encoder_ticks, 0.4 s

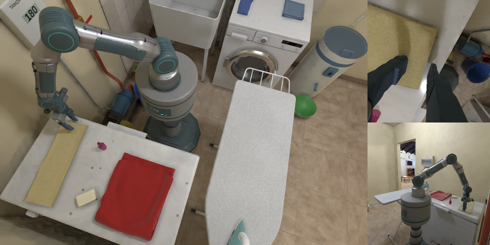R joints 52 48 103 1 29 -150, 365 -431 37, 0 1 -100, -99 -12 0, 42. Torso joints 280. Camera 620 270 1092, -38 -10 -92, -31 95 2
2643,2596,3220,2054,2378,345,42,280

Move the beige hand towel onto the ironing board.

2642,2638,3209,2059,2343,341,42,280
